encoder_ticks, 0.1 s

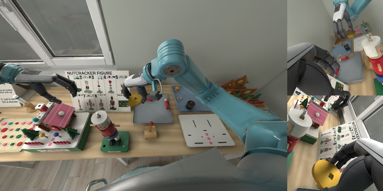R joints 59 27 -43 133 57 -100 31, 374 -60 315, 3 1 -100, 69 73 3, 52, tips 15 12 124, 24 79 125, 7 79 125. L joints 71 54 -55 88 124 -81 -44, 442 211 332, -21 -29 -93, -18 95 -26, 50, tips 15 -15 124, 24 -79 125, 6 -79 125. Torso joints 419. Base. Head -16 48. Camera 111 -22 624, 64 -18 -74, -28 -96 0
2714,2359,1555,3558,2698,913,2405,52,15,12,124,24,79,125,7,79,125,2858,2664,1426,3051,3463,1123,1545,50,15,-15,124,24,-79,125,6,-79,125,419,0,0,2048,1866,2595

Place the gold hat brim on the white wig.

2789,2279,1507,3517,2742,920,2398,38,16,23,123,24,74,124,6,74,124,2856,2664,1426,3052,3463,1125,1544,49,15,-14,124,24,-79,125,6,-79,125,420,0,0,2048,1867,2595
